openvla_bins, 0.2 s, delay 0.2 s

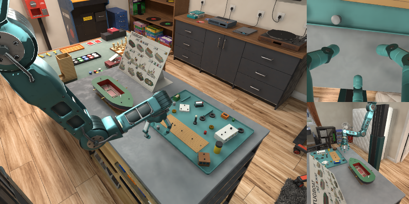R 10 135 906, 0 78 63, 28 60 -75, 73, tips 0 -45 153, 39 22 153, -39 22 153. Base. Camera 1586, 0 -78 -63

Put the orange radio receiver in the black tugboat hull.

128 128 128 128 128 128 126 128 128 128 128 128 128 128 128 128 128 128 123
